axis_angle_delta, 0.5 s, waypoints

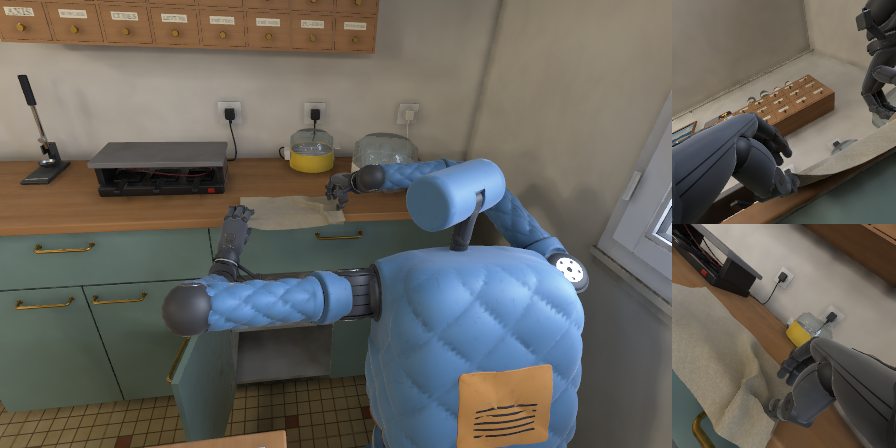R 602 213 905, 32 11 -94, 89 29 34, 30, tips 17 24 123, 26 70 125, 6 70 124, -15 70 121. L 529 477 894, 96 -26 -13, -12 4 -99, 24, tips 17 -23 124, 25 -65 125, 6 -63 125, -14 -66 121. Camera -451 408 1462, 84 -16 -51, -16 -99 5

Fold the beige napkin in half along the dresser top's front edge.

right position: 0.0 0.0 -0.4; rotation: -0.55 -0.81 0.18 0.1; gripper: 3.5; thumb: -0.1 -0.5 0.1; index: 0.0 0.0 0.0; middle: 0.0 0.0 0.0; ring: 0.0 0.0 0.0
left position: 0.0 0.0 0.0; gripper: 0.3; thumb: 0.0 -1.1 -0.1; index: -0.2 1.2 0.0; middle: 0.0 1.1 0.0; ring: 0.0 0.9 0.0
